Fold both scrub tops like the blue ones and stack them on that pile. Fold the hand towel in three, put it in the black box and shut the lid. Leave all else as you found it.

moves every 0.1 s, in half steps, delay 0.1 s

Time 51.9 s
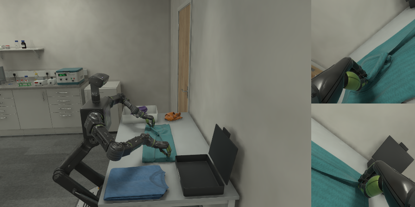C517 R519703599540591501591460502000t515535623i521548625m505545625r487547622l472549609e437657532 L488699717527596500404527497000t514462625i521448626m504451626r488453621l472451609e408644778

R490498502499500533500t499483502i500526501m499525501r498530502l500523501 L489494500500500508500t500520500i500480500m500477499r499473501l498474500
R486500500500500535500t499479501m500528500r500520500l501519500 L484494499500500508500t500525501i499478500m501479500r500479500l501480499
R477502498498500537500i499520499m501518500r502508498 L480494498500502508500t500523501i500480499m501486499r501489499
R466502495500500535500t500492500m500509500r502504498l501508499 L476494499500504511500t500509500i500491499m500492500r501494499l502493499
R453500494499500530500t500499500i499503499m500502500l501505499 L473490499499506513500t500501500i500498500
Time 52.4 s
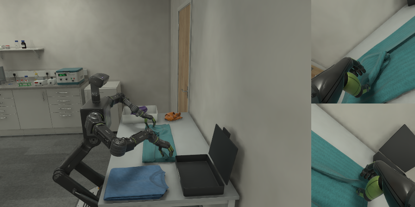C517 R515704599512599500599488502040t515518624i522573626m504574625r487574623l472574610e442650534 L485698717520598500402520498040t515482625i521426626m504428626r487426622l471426610e407643779

R445498494501496523500 L479480499500512511500
R440496496500492517500 L489466497502516513500
R445484500499484510500e481484482 L498452493502522513500
R452472507499478504500e483480484 L507442487502528510500
R459462514500472500500e483478484 L512442481502530507500
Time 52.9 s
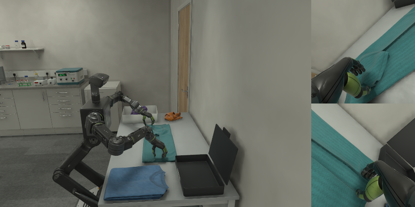C517 R500703598493600499599507508044t515517624i521576625m504576625r488577622l473579609e438647531 L481691716508600499401508510045t515483625i521424626m504424626r488423622l472421609e404639780

R464456518501468499500 L513446474502532507500
R467452524503466497500 L517454467500532506500
R468450528503464497500e493490496 L524458463500532503500e542486488
R471450530503464497500e497484497 L527464460501530501500e551486484
R474454533503466497500e503478500 L530466457501530501500e555488480
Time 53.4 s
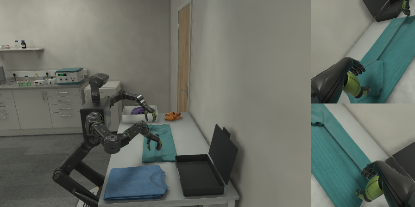C517 R492693603495600498594506534044t515517624i521576625m504576625r488577622l473579609e435642527 L485679710502600499407503536045t515483625i521424626m504424626r488423622l472421609e412636777

R478454537503468497500 L530470451501528501500
R484452540503468497500 L531474450500526500500
R486454541503470497500 L533480448500524500500
R487458540501474499500 L534486450500522500500
R492466531501480499500 L526492458500518500500
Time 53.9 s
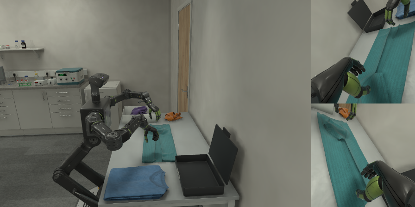C517 R486679614498600499577502563044t515517624i521576625m504576625r488577622l473579609e437638529 L494671696501600500421501561045t515483625i521424626m504424626r488423622l472421609e428634770

R496474524501484499500 L518496470500514500500
R496484513 L509498484
hold
L497498500
hold
